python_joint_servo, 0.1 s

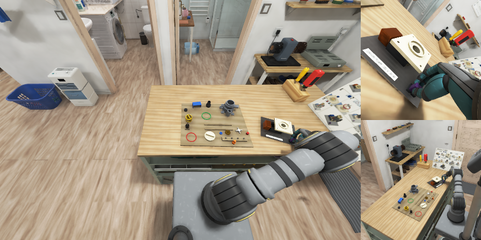R joints 68 53 2 71 43 37 -77, 359 -494 35, 0 0 -100, 93 -36 0, 7, tips 13 30 104, 20 49 105, 6 49 105. Torso joints 594. Base. Head 0 53. Camera 14 157 678, 60 0 -80, 0 -100 0
arm.servo_j([1.193, 0.920, 0.033, 1.236, 0.744, 0.650, -1.337])
arm.gripper.move(0.007)
arm.move_thumb(0.013, 0.030, 0.104)
arm.move_index(0.020, 0.049, 0.105)
arm.move_middle(0.006, 0.049, 0.105)
torso.move(0.594)
base.move(0.000, 0.000, 0.000)
head.move(-0.001, 0.924)

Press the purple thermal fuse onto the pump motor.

arm.servo_j([1.223, 0.909, 0.065, 1.264, 0.772, 0.630, -1.384])
arm.gripper.move(0.000)
arm.move_thumb(0.016, 0.052, 0.095)
arm.move_index(0.018, 0.038, 0.101)
arm.move_middle(0.005, 0.037, 0.100)
head.move(0.001, 0.924)
